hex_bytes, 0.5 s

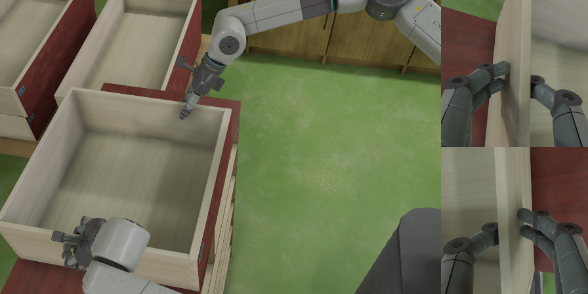R -85 861 801, -46 87 -17, 17 27 95, 9, tips 0 -14 145, 12 11 147, -12 14 147. L -297 862 429, -59 72 37, 16 -34 93, 10, tips 0 11 146, 12 -13 146, -12 -18 146. Camera 2077, 1 78 62, 100 -1 0

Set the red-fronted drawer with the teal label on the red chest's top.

8157EB7CE80A805801BB48007468058008D97FE8008BF7FE82080C7D5800800800B488008EF80180074880480074E803
